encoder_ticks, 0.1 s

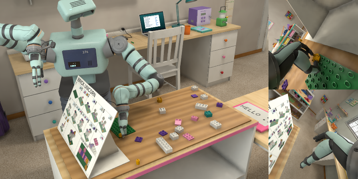R joints 135 74 -96 116 -118 86 -132, 516 -153 332, 3 0 -100, 100 0 3, 81, tips 13 -10 103, 18 89 104, 3 89 105. L joints 48 47 -39 108 56 -93 84, 562 185 20, 2 0 -100, -100 -1 -2, 14, tips 14 -20 90, 15 -55 91, 5 -37 59. Torso joints 172. Base. Camera 1622 111 797, -89 12 -45, 15 99 -4
3587,2888,961,3372,701,3025,548,81,13,-10,103,18,89,104,3,89,105,2590,2581,1601,3278,2680,985,3000,14,14,-20,90,15,-55,91,5,-37,59,172,0,0,2048

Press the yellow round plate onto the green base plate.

3587,2888,961,3372,701,3025,548,81,13,-10,103,18,89,104,3,89,105,2590,2581,1601,3278,2679,986,3000,9,14,-23,90,15,-51,91,5,-37,56,172,0,0,2048
